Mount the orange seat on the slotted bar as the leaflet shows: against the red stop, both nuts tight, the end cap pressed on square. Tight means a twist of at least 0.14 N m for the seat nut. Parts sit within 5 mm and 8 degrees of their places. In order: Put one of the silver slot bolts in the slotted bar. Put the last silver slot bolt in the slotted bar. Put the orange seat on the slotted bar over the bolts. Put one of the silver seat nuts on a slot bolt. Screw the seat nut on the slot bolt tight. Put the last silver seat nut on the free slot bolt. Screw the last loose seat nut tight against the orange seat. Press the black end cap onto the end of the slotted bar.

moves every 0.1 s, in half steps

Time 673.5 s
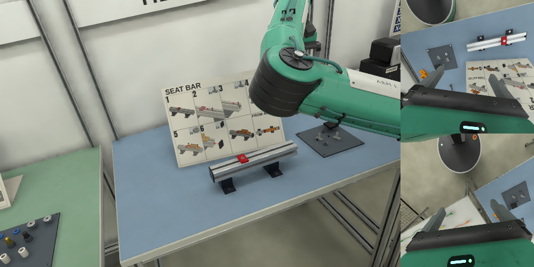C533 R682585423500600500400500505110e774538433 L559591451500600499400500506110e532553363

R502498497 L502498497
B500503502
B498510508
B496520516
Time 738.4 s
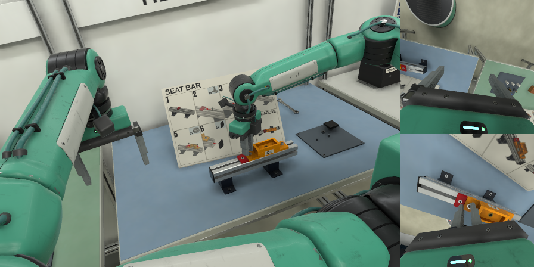C533 R520641430500600500563500578016e611567435 L446591361501600500407500463110e458554270

R503498500500386500500
R504500498500384500500
R501498498500384500500
R502498497500384500500
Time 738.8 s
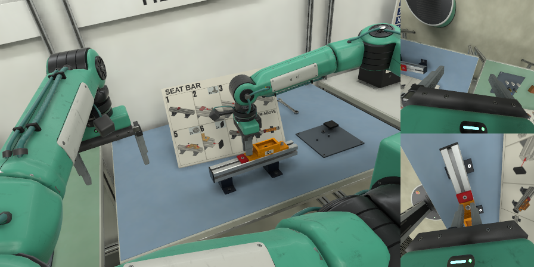C533 R520641430500600499468500595016e612572437 L446591361501600500407500463110e458553270

R503498500502384501500
R503498500502386501500
R504498498501384498500e496512499
R502498497501384498500
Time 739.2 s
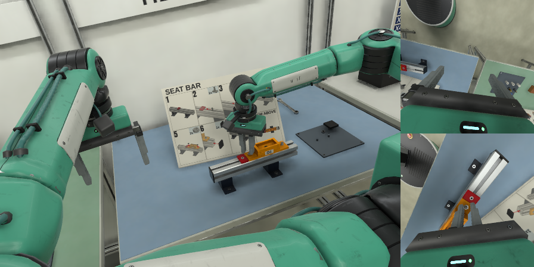C533 R520641430499600500406500534016e613575438 L446591361501600500407500463110e458554270

R501498498500384500500
R503500500500384500500
R503500500500384500500
R504498498501382498500
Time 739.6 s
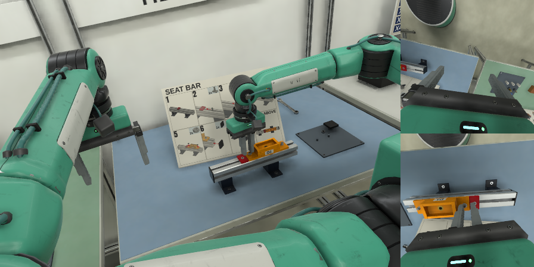C533 R520641430499600499414499448016e613578439 L446591361501600500407500463110e458554270

R504498498501384498504
R502498497500384500500
R503498500502392501500
R503498500502434501500
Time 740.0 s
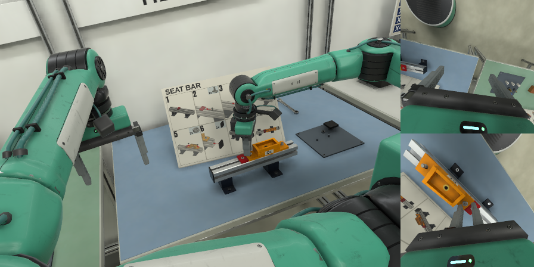C533 R520641430499600500473500404020e613581439 L446591361501600500407500463110e458554270

R501498498500478500500
hold
hold
R510502500500500500500
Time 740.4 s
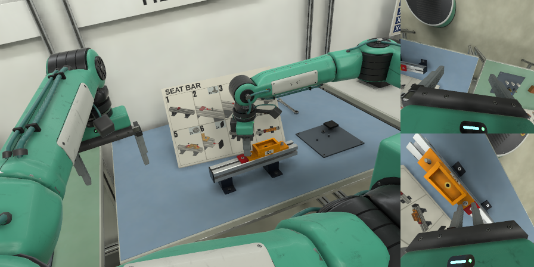C533 R520641430499600500483499401020e613581439 L446591361501600500407500463110e458554270

R515508504
R512512504
R507512500e500502500
hold
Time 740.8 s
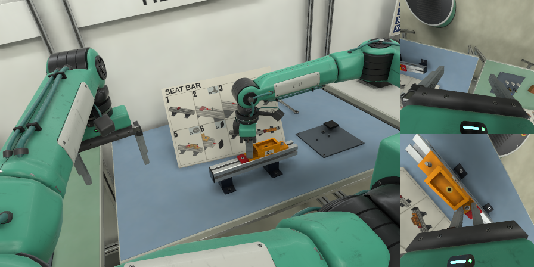C533 R521644431499600500483499401020e614582440 L446591361501600500407500463110e458554270

R501500498500500500480
hold
hold
hold
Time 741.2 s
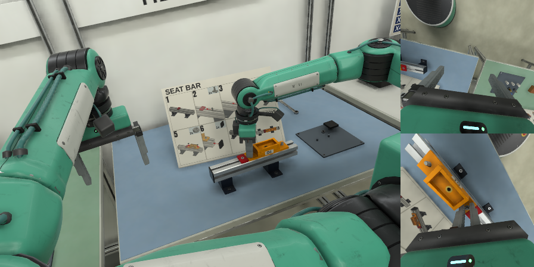C533 R521644431499600499483499401012e614582440 L446591361501600500407500463110e458554270

R503498500500508500500
R501498498500546500500
R501498498500588500500
R501498498502606501500
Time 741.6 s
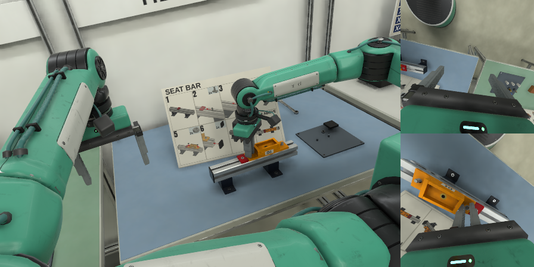C533 R521644431500600499450499413012e614581440 L446591361501600500407500463110e458554270

R501498498500608503500
R501498498499608502500
R501498498499608502500
R501498498500606500500e492486494
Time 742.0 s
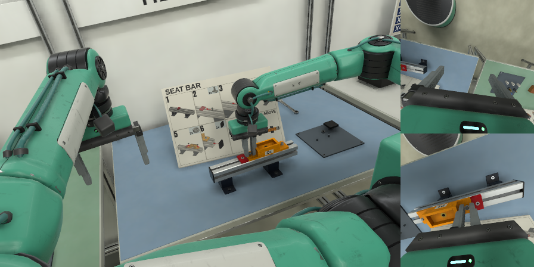C533 R521644431500600500401500489012e614579439 L446591361501600500407500463110e458554270

R501498498499608502500
R500498497500608503500
R501498498500610503500
R500498497499608502500
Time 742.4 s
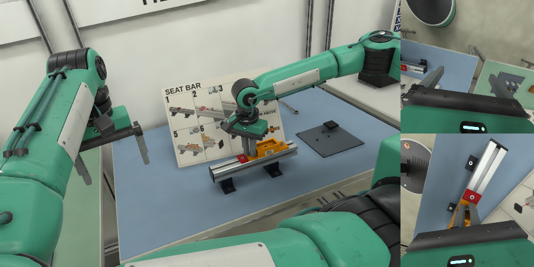C533 R521644431500600500426500567012e614576439 L446591361501600500407500463110e458554270

R498498499499608502500
R498498499500606503500e495482494
R500498500500608503500
R500498500499608502500
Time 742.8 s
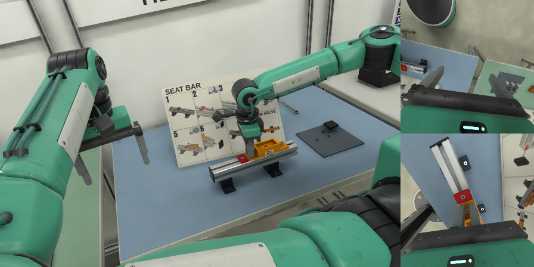C533 R521644430500600499499501600012e613573438 L446591361501600500407500463110e458554270

R500498500499608502500
R500498500502608501500
R500498500502610501500
R500498500500610503500
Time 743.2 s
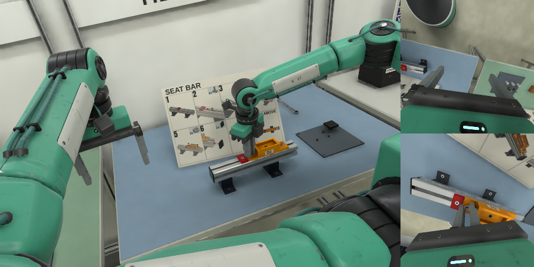C533 R521644430500600500573500568012e612569437 L446591361501600500407500463110e458554270

R500496500500608503500
R500496500499610502500e491476488
R500496500499610502500
R500496500502608501500
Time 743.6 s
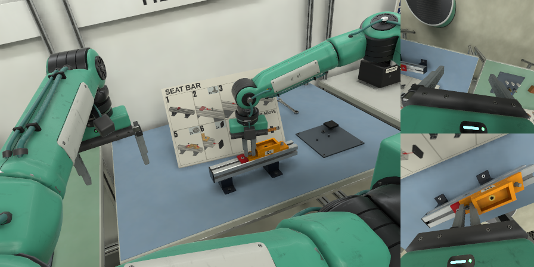C533 R521644430500600499600500492012e611564435 L446591361501600500407500463110e458553270

R500496500502610501500
R500496500500610503500
R500496500500604503500
R500496500499572502500
